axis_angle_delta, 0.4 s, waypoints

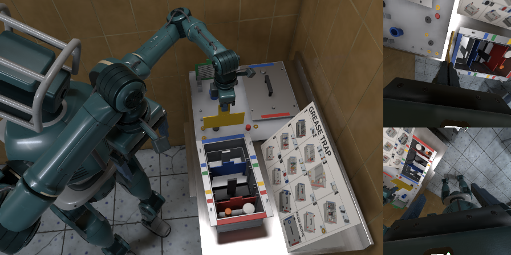R 351 29 562, 0 0 -100, 0 -100 0, 110. L 314 406 282, -1 0 -100, 66 -76 -1, 2. Base. Camera 657 -166 1144, -37 42 -83, 82 57 -7

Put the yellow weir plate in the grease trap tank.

right position: 0.0 0.0 0.0
left position: 9.6 -11.3 0.7; rotation: -0.25 -0.26 0.93 1.2; gripper: 0.0
base: 0.0 0.0 0.0
